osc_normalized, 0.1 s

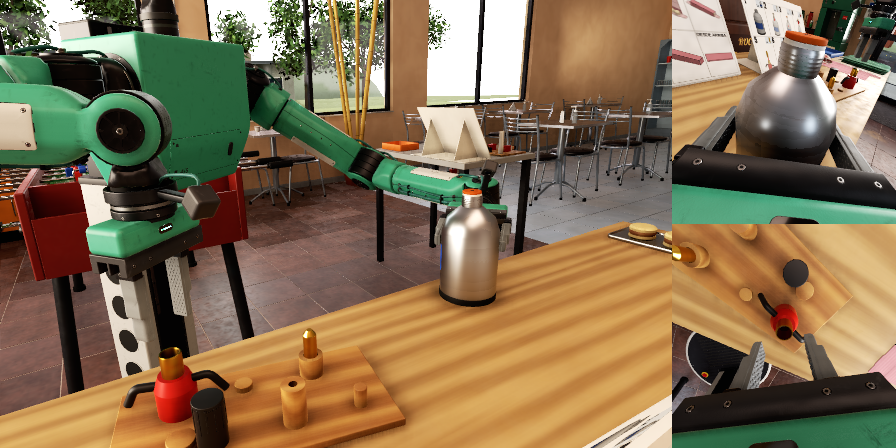R 422 -444 135, 0 0 -100, 3 -100 0, 48. L 700 -2 107, 1 -99 -15, -100 -1 0, 99. Camera 781 -760 370, -39 87 -29, 92 40 -4

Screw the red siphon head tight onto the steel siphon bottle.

[0.000, -0.001, -0.007, 0.003, 0.001, -0.007, 0.13, 0.000, -0.001, 0.000, 0.000, 0.000, 0.000, -0.62]
